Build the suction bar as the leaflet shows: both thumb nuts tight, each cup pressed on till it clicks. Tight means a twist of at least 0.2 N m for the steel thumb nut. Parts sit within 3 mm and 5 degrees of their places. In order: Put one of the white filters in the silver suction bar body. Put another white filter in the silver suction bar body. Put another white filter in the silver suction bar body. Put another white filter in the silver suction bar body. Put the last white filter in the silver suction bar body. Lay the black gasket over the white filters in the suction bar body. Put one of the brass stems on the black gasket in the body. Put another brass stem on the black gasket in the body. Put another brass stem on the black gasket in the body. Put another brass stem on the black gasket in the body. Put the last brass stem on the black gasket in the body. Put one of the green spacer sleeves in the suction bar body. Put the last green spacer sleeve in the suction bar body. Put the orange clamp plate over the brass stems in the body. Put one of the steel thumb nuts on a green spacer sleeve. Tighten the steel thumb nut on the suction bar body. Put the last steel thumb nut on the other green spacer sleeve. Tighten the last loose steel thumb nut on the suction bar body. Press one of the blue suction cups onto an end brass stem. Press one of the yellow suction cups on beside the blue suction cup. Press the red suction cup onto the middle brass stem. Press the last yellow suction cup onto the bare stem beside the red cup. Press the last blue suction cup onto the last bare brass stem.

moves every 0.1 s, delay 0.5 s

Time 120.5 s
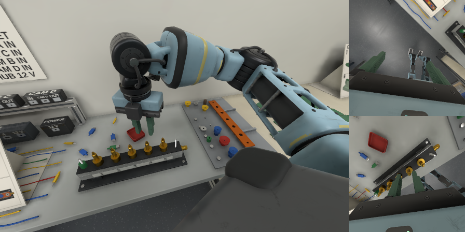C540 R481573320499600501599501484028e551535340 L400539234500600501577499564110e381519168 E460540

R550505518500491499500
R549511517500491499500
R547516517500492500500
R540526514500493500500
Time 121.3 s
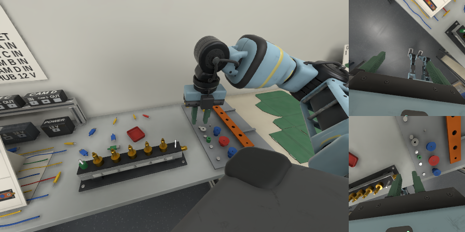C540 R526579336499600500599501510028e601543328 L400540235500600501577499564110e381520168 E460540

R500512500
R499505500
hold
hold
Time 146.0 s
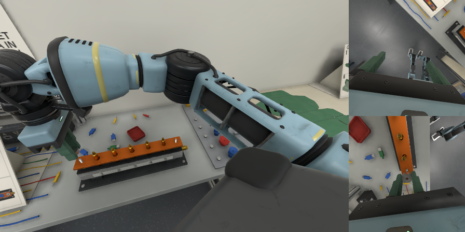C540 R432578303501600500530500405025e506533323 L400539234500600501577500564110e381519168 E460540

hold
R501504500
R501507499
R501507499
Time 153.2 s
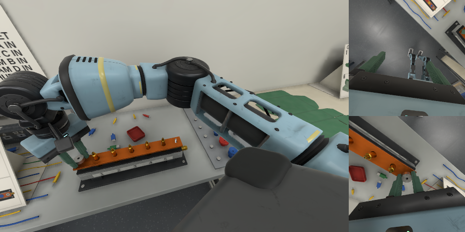C540 R432586303500600500445500417024e507536324 L400539234500600500577500564110e381519168 E460540

R501500500500557500500
R501500500500556500500
R501500500500552500500
R501500500500533500500
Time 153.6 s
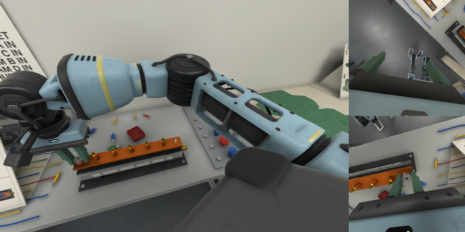C540 R432586303500600500400500495024e507534323 L400539234500600501577500564110e381519168 E460540

hold
R500500500500502500500
hold
R501500500500496500515
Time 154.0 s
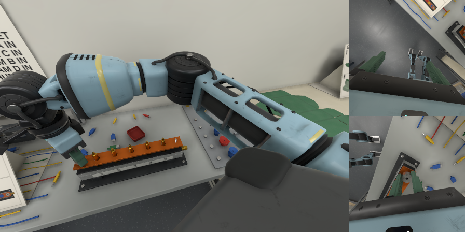C540 R432586303500600500428500569024e507533323 L400539234500600501577500564110e381519168 E460540

R501500500500477499510
R500499500500456499500
R499500500500446500500e500501500
R500500500500444500500
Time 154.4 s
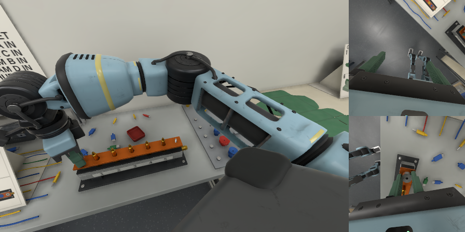C540 R432586303500600500436500577024e507533323 L400539234500600501577500564110e381519168 E460540

R500500500500443500500
R500500500500443500500
R500500500499444500500
R500500500499444500500
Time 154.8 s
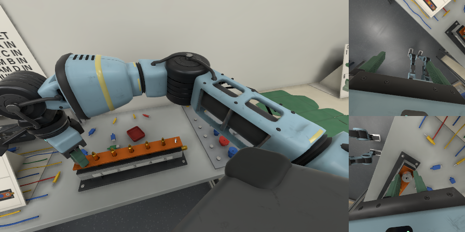C540 R432586303501600500410501543034e506534323 L400539234500600501577500564110e381519168 E460540

R500500500500444500500
R500500500500444500500
R500500500500443500500
R500500500500444500500
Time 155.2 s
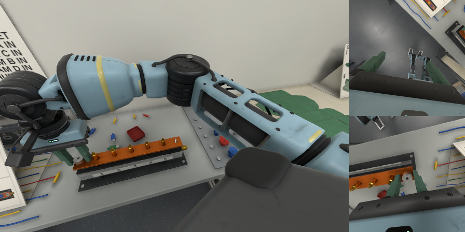C540 R432586303500600500408500462034e507535323 L400539234500600501577500564110e381519168 E460540

R500500500500444500500
R500500500500443500500
R500500500500443500500
R500500500500444499500
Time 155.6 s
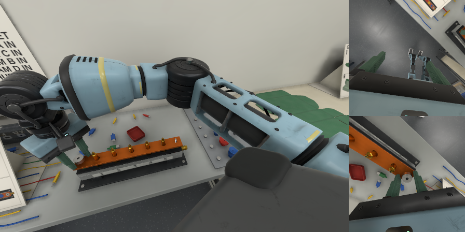C540 R432586303500600500466500406034e507536324 L400539234500600501577500564110e381519168 E460540

R500500500500444499500
R500500500499444500500
R500500500499444500500
R500500500500443500500
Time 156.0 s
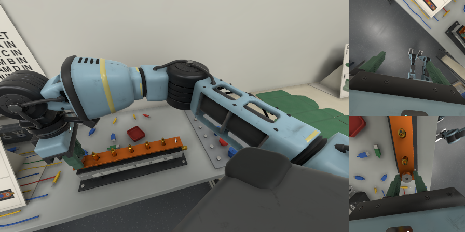C540 R432586303499600500547500412034e507538324 L400539234500600501577500564110e381519168 E460540

R500500500500444500500
R500500500500444499500
R500500500500444499500
R499501499500451500479
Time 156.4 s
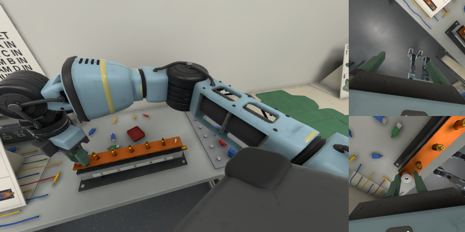C540 R432586303500600499597500476034e506539324 L400539234500600501577500564110e381519168 E460540

R500501500500489500500e500498500
R500500500500531500500
R500500500500553500500
R500500500500557500500
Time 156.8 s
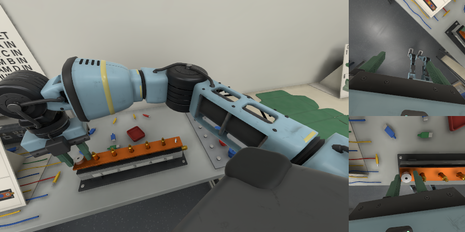C540 R432586303500600500583500555034e506540324 L400539234500600501577500564110e381519168 E460540

R500499501500556500500
R500499501501557500500
R500499501501557500500
R501499501501557500500e501493500
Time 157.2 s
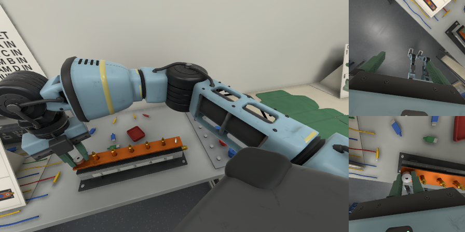C540 R432586302500600499585500553024e506539324 L400539234500600501577500564110e381519168 E460540

R501499501501556500500
R501499501501557500500
R501499501501556500500
R501499500501556500500
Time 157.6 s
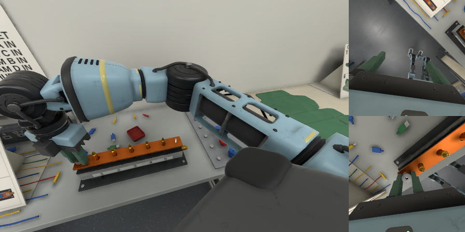C540 R432586302500600499596500472023e506539324 L400539234500600501577500564110e381519168 E460540

R501499500501556500500
R501499500501556500500
R501499500501556500500
R501499500501557500500
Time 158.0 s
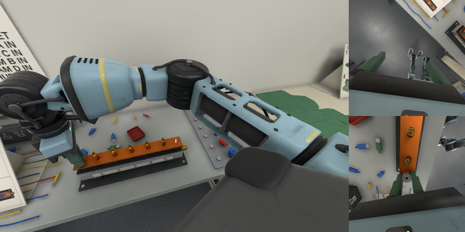C540 R432586303500600499535499406023e507537324 L400539234500600501577500564110e381519168 E460540

R501499500501557500500
R501499500501556500500e500492499
R501499500500556500500
R501499500500556500500
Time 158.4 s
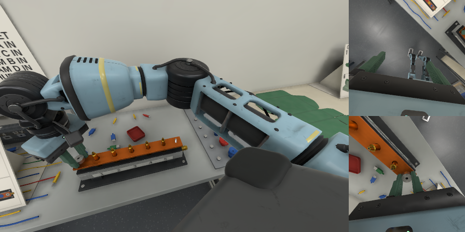C540 R432586303499600499454499411023e507537324 L400539234500600500577500564110e381519168 E460540

R501499500500557500500
R501499500500557500500
R501499500500556500500
R500499500500548500514
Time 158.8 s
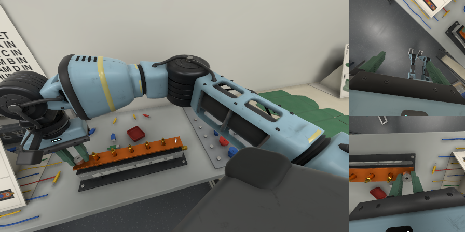C540 R432586303499600500406499465023e507535324 L400539234500600500577500564110e381519168 E460540

R500499500500510500511
R500499500500469499500
R500500500500448499500
R500501499500443500500
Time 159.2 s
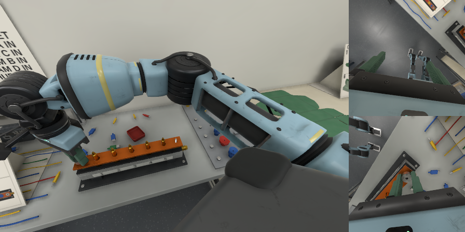C540 R432586303500600500411500546023e507534323 L400539234500600501577500564110e381519168 E460540

R500501500500444500500
R500500500500444500500
R500500500500444500500
R500500500500443500500
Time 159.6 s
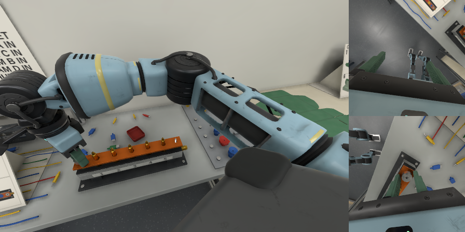C540 R432586303501600500410501543034e507533323 L400539234500600501577500564110e381519168 E460540

R500500500499444500500
R500500500499444500500
R500500500500444500500
R500500500500443500500
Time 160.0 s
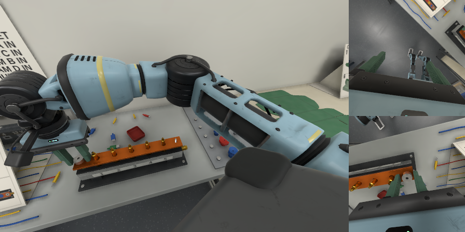C540 R432586303500600500407500462034e506535323 L400539234500600501577500564110e381519168 E460540

R500500500500443500500
R500500500500444500500
R500500500500444500500
R500500500500443500500e498497499
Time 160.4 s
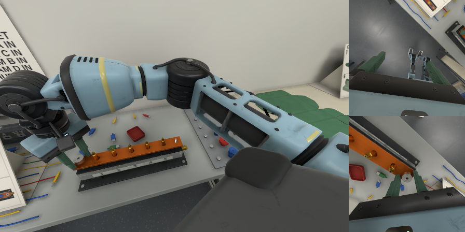C540 R432586303499600500466499406034e507537324 L400539234500600501577500564110e381519168 E460540

R500500500500444499500
R500500500500444500500
R500500499499444500500
R500500500500444500500
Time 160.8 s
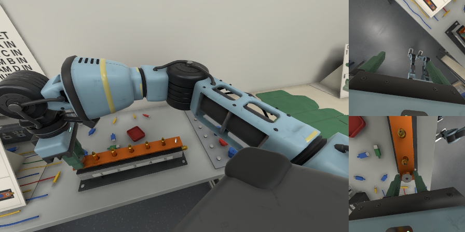C540 R432586303499600500547500412034e507538324 L400539234500600501577500564110e381519168 E460540

R500500500500444500500
R500500500500443499500
R500500500500444499500
R500500500500447500500
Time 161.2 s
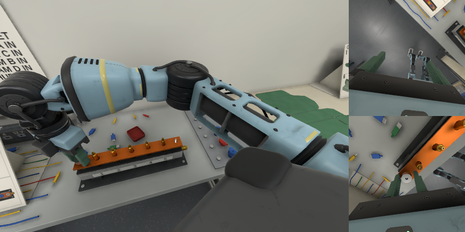C540 R432586303500600500597500476034e506538324 L400539234500600501577500564110e381519168 E460540

R500500500500466500500
hold
hold
hold
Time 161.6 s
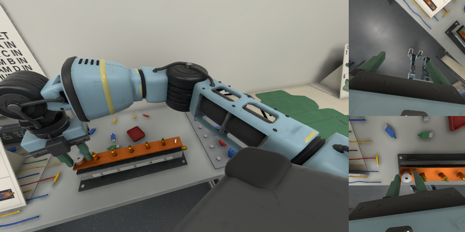C540 R432586303500600500583500555034e506539324 L400539234500600501577500564110e381519168 E460540

R500500500500523500479
R500500500500546500500
R500500500500556500500
R500500500500557500500
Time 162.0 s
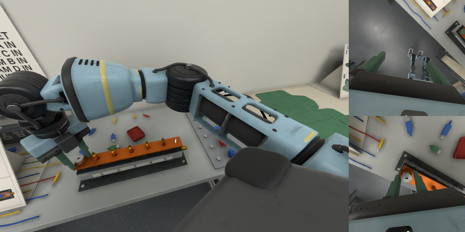C540 R432586303500600500555500584034e506539324 L400539234500600501577500564110e381519168 E460540

R500500500500557500500
R500500501501557500500
R500500501501556500500e501495500
R501500501501556501500
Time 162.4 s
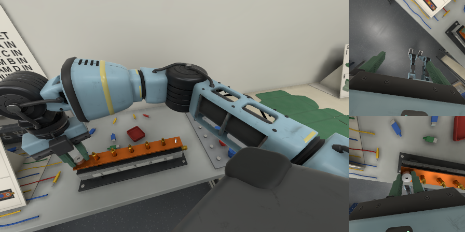C540 R432586303500600500590500544024e506539324 L400539234500600501577500564110e381519168 E460540

R501500501501557501500
R501500501501557500500
R501500500501556500500
R501500500501556500500
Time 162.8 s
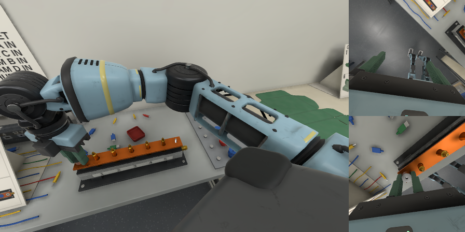C540 R432586303500600499596499473023e506539324 L400539234500600501577500564110e381519168 E460540

R501500500501556500500
R501500500501556500500e501495500
R501500500501556500500
R501500500501556500500
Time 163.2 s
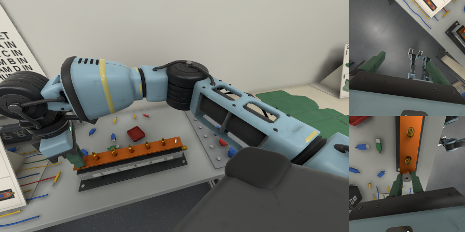C540 R432586303500600499534500406023e506538324 L400540234500600501577500564110e381519168 E460540

R501499500500556500500
R501499500500556500500
R501499500500556500500
R501499500500556500500
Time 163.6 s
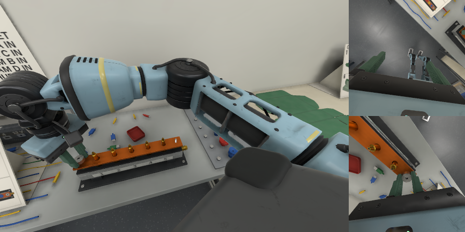C540 R432586303499600500463499407023e507537324 L400539234500600500577500564110e381519168 E460540

R501499500501557500500e500494499
R501499500501556500500
R501499500500556500500
R500499500500549500515
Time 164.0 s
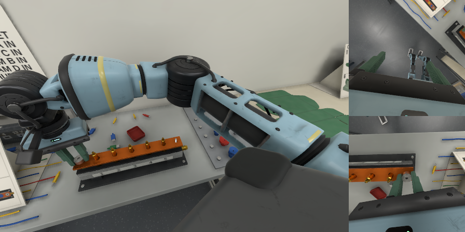C540 R432586303500600500406499465023e507535324 L400539234500600501577500564110e381519168 E460540

R500499500500510500511
R500500500500469500500
R500501500500448499500
R500500500500443499500
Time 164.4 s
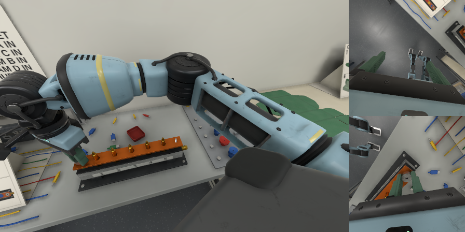C540 R432586303500600500411500546023e507534323 L400539234500600501577500564110e381519168 E460540

R500500499499443500500
R500500499499444500500
R500500500500444500500e500500500
R500500500500443500500
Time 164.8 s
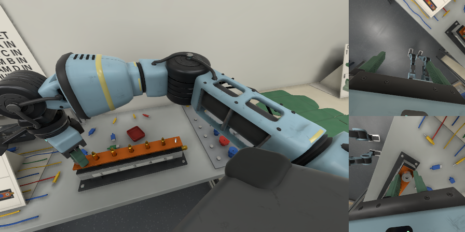C540 R432586303500600500410500543034e507534323 L400539234500600501577500564110e381519168 E460540

R500500500500443500500
R500501500500444500500
R500500500500444500500
R500500500499444500500
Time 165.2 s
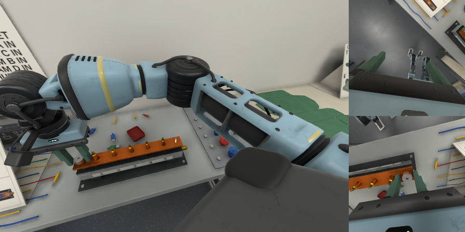C540 R432586302500600500407500462034e506536323 L400539234500600501577500564110e381519168 E460540

R500500500499444500500
R500500500500443500500
R500500500500444500500
R500500500500444500500
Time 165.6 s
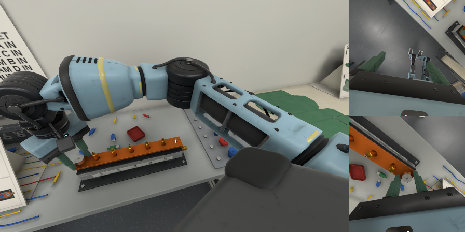C540 R432586303500600500476500403034e507537324 L400540234500600500577500564110e381519168 E460540

R500500500500444500500
R500500500500443499500
R500500500500443499500
R500500500500444500500
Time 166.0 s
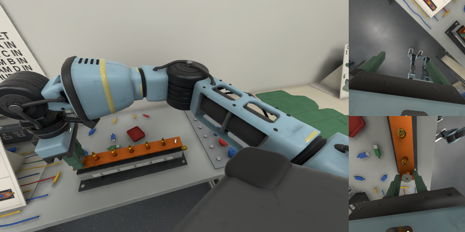C540 R432586303500600499556500417034e507538324 L400539234500600501577500564110e381519168 E460540

R500500500500444500500
R500500500500444500500
R500500500499444499500
R500500500499451499479
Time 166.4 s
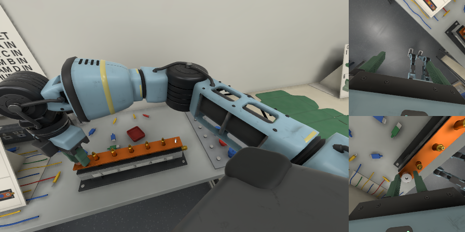C540 R432586303500600500599500486034e506539324 L400539234500600501577500564110e381519168 E460540

R500500500500490500500
R500500500501532500500
R500500500500552500500e500495500
R500500500500556501500
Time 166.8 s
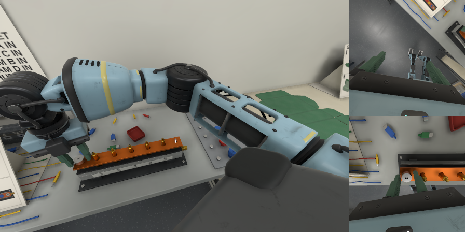C540 R432586303500600500583500556034e506540324 L400539234500600501577500564110e381519168 E460540

R500500501501556501500
R500500501500556500500
R500500501500557500500
R501500501500557500500
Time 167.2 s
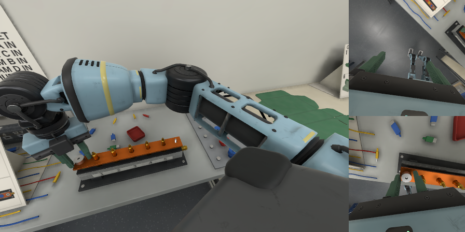C540 R432586303501600500585500552028e506540324 L400539234500600501577500564110e381519168 E460540

R501500501501557500500
R501500501501556500500
R501500501501556500500
R501499500501557500500
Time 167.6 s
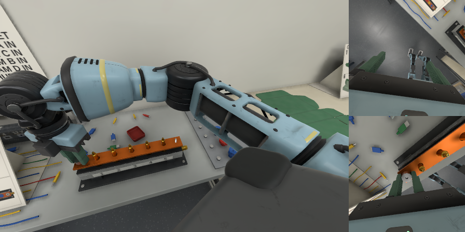C540 R432586302500600499593500463025e506538324 L400539234500600501577500564110e381519168 E460540

R501499500501557500500e502493500
R501499500500556500500
R501499500500556500500
R501499500501557500500
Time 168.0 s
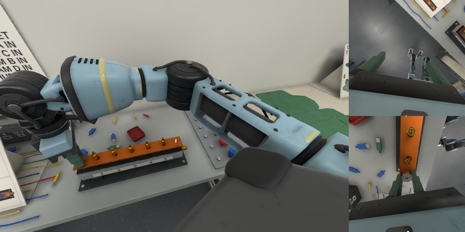C540 R432586303500600499545500410025e506538324 L400539234500600501577500564110e381519168 E460540

R501499500501557500500
R501499500500556500500
R501499500500556500500
R501499500500557500500
